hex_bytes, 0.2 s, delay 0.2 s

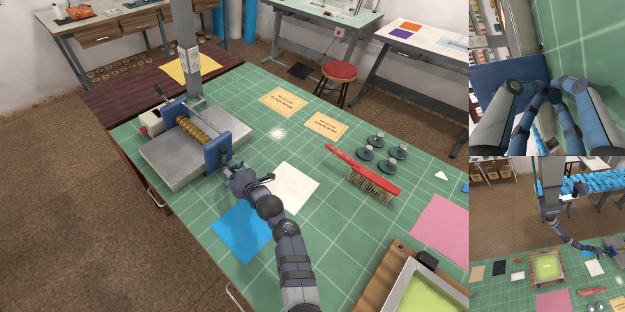R -10 647 451, -41 47 78, -53 58 -62, 16, tips 0 -16 146, 19 0 147, 0 16 146, -17 0 146. Base. Head -44 51. Camera 1550, 0 78 63, 100 0 0

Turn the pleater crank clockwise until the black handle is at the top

79A8637C38007DD9BBFEE8008137FC80080080080080E809800800800800800800800800
